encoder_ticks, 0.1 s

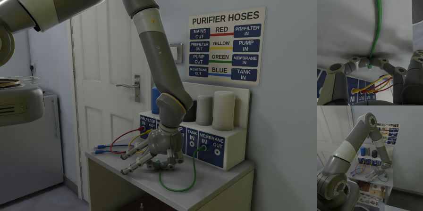R joints 5 55 -24 114 -91 -54 -46, 509 -88 8, 12 42 -90, -88 46 9, 1, tips 0 -14 159, 30 120 161, 0 10 162, -30 123 158. Torso joints 830. Camera 40 -728 394, 57 79 -21, 81 -59 0
2106,2670,1781,3350,1018,1430,1526,1,0,-14,159,30,120,161,0,10,162,-30,123,158,830

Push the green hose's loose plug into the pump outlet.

2106,2669,1781,3351,1018,1431,1525,0,0,-7,154,30,113,166,0,-3,154,-30,115,164,830
